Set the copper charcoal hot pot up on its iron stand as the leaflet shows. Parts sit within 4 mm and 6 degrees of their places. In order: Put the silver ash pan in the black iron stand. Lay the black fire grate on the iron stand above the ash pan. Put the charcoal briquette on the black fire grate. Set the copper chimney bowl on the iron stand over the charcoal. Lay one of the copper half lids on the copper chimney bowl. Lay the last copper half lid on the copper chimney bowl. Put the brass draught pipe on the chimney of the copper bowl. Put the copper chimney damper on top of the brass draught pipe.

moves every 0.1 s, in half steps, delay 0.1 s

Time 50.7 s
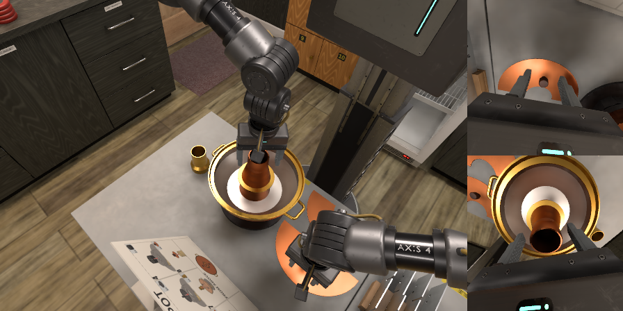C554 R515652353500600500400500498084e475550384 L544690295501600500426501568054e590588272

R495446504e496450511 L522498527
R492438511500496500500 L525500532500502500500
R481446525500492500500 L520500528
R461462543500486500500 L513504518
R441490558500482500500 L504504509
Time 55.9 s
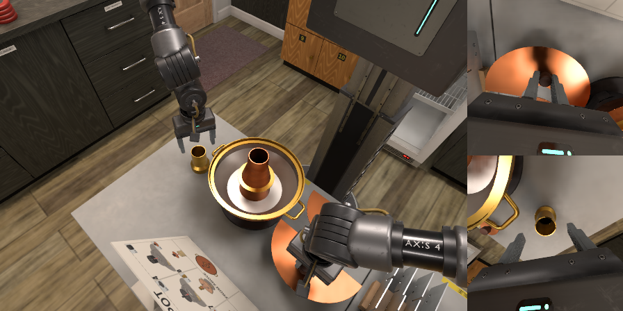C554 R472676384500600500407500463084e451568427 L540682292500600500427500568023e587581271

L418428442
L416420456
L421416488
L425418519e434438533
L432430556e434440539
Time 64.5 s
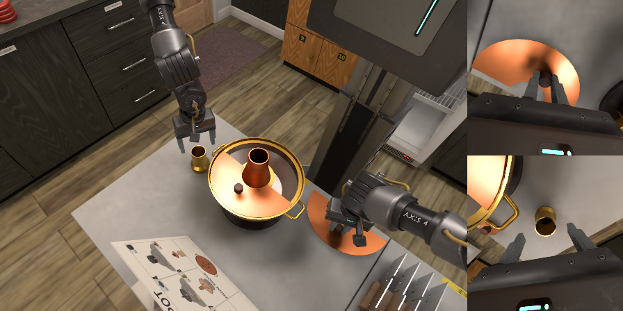C554 R472676384500600500407500463084e451568427 L575698327500600500405500532023e594598275

L501462502
L501478502
hold
hold
hold
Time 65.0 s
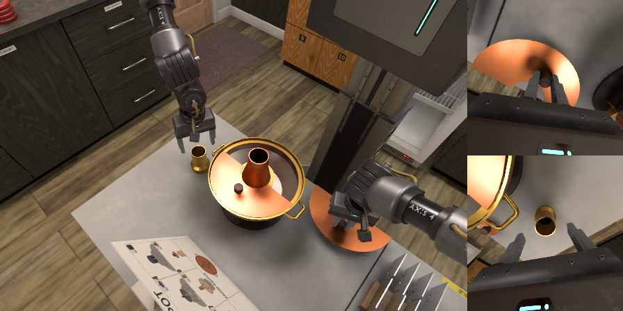C554 R472676384500600500407500463084e451568427 L575692327500600500405500532023e593595274

L497478508500504500500
L493454517500512500500
L485436534500536500500
L483434546499558498500
L482436554499572498500e408458539
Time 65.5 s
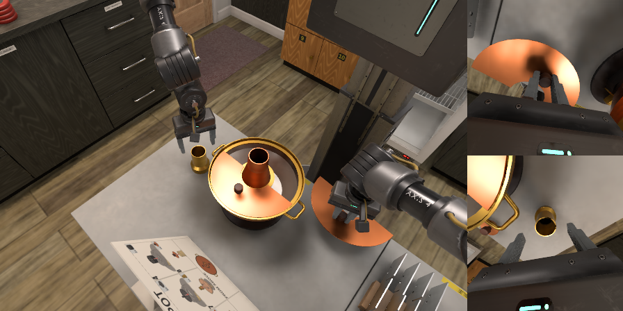C554 R472676384500600500407500463084e451568427 L573682332500600500414500551023e583590277

L481440552500576500500e410454544
L483446548500578500500e407440547
L486450545502578499500e419440548
L490454538501578497500e435450545
L493458535499578498500e450466535
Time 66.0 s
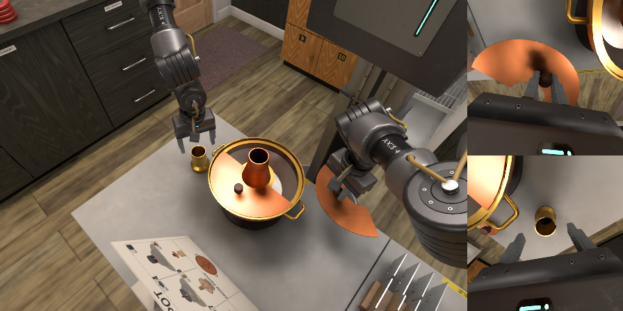C554 R472676384500600500407500463084e451568427 L569669343500600500461500592023e563577287

L493462530500576500500e450454540
L493462530500576500500e449446545
L493462530500576500500e453446545
L491464536500578500500e459460544
L491468540502576499500e466470545
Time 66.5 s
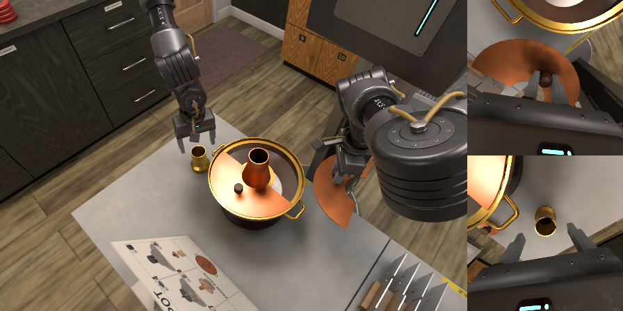C554 R472676384500600500407500463084e451568427 L567661350500600499523501597023e552567298

L490470543502576499500
L489472546500576500500
L486474549500576500500
L480476554500578500500
L473478553500576500500
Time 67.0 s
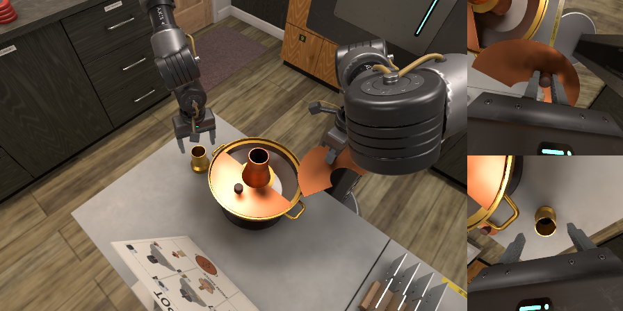C554 R472676384500600500407500463084e451568427 L564654362500600500577500564023e544562310

L467482552500576500500
L463486547500576500500
L451492542500576500500e485486534
Re500500500 L436498533501576502500e491490522
L419506517501576502500e499494503
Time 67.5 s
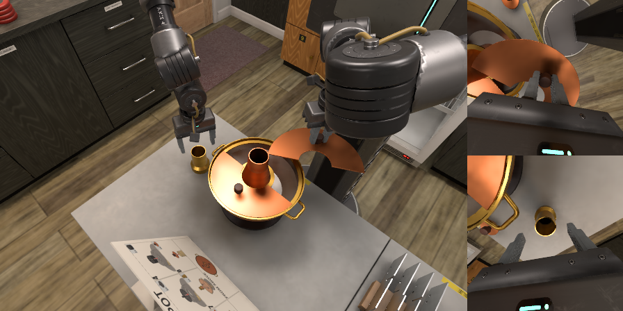C554 R472676384500600500407500463084e451568427 L553652373500600500600500506023e540559319

Re500500500 L406512499501572502500e504498489
L399518480500554500500e507502483
L404524471500532500500e507506483
L426526472
L453526481501504502500e507528488
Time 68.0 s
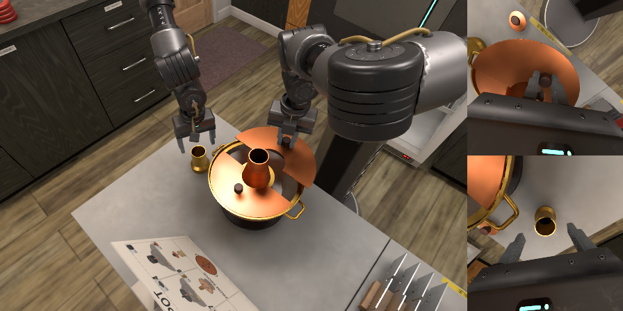C554 R472676384500600500407500463084e451568427 L532657370500600500595500468023e541560316

L478524491e505530493
L494520496
hold
L500504500
L500500500
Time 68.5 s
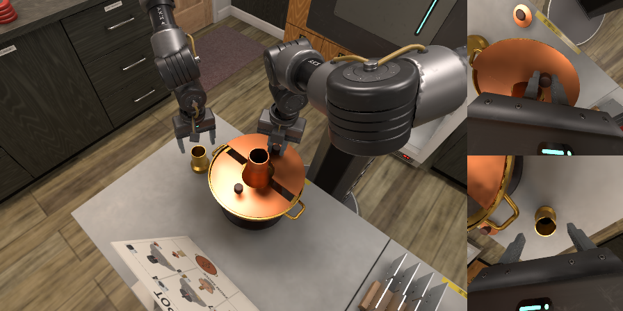C554 R472676384500600500407500463084e451568427 L529661368500600500595501468023e542565315

hold
hold
L496508495
L491518491500502500500
L491524491
L496522495
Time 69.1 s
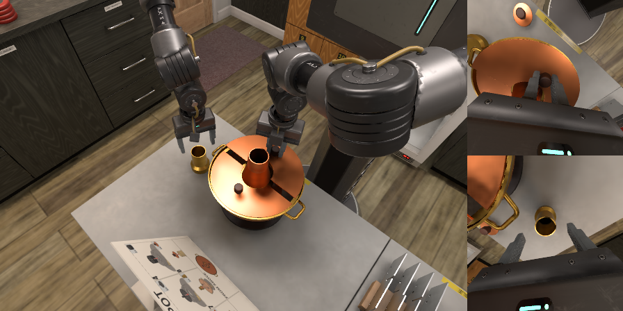C554 R472676384500600500407500463084e451568427 L528663367500600500594500467023e542567315

L500518500
L501514502
L501508502
L500504500
hold
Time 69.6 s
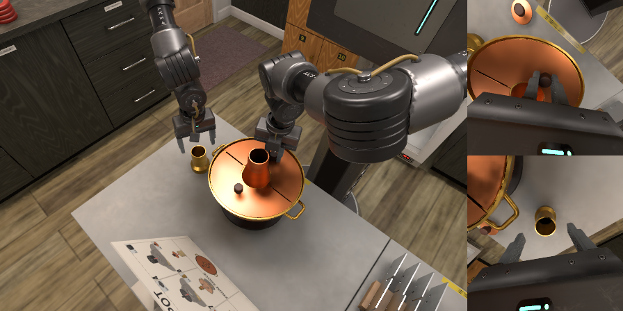C554 R472676384500600500407500463084e451568427 L527666367500600500594500467023e543569315

hold
L501502497
L503500496500502500500
hold
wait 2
R500500500500500500494 L501502497500500500531
